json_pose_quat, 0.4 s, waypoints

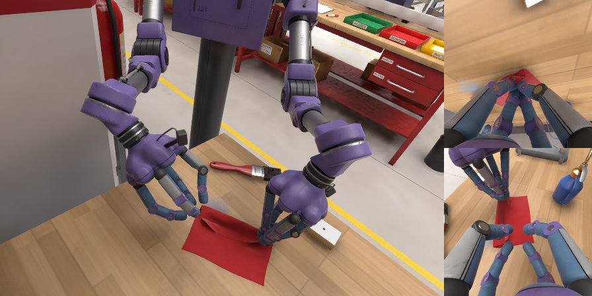R 772 97 998, 19 73 -66, 57 -63 -53, 36, tips 0 -27 179, 27 0 179, 0 28 178, -28 0 178. L 763 279 947, 23 -30 -93, 16 95 -27, 0, tips 0 11 182, 13 0 181, 2 -5 181, -9 2 183. Camera 1151 152 1506, -76 -3 -65, -18 97 16
{"right": {"position": [0.772, 0.097, 0.998], "rotation": [0.360, -0.878, -0.240, -0.206], "gripper": 0.036, "thumb": [0.000, -0.027, 0.179], "index": [0.027, 0.000, 0.179], "middle": [0.000, 0.028, 0.178], "ring": [-0.028, 0.000, 0.178]}, "left": {"position": [0.763, 0.279, 0.947], "rotation": [0.127, 0.061, 0.979, -0.144], "gripper": 0.000, "thumb": [0.000, 0.011, 0.182], "index": [0.013, 0.000, 0.181], "middle": [0.002, -0.005, 0.181], "ring": [-0.009, 0.002, 0.183]}}

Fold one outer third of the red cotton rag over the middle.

{"right": {"thumb": [0.000, -0.027, 0.180], "middle": [0.000, 0.029, 0.178]}, "left": {"position": [0.738, 0.283, 0.948], "thumb": [0.000, -0.022, 0.159], "index": [-0.031, 0.000, 0.148], "middle": [0.000, 0.039, 0.148], "ring": [0.040, 0.000, 0.148]}}
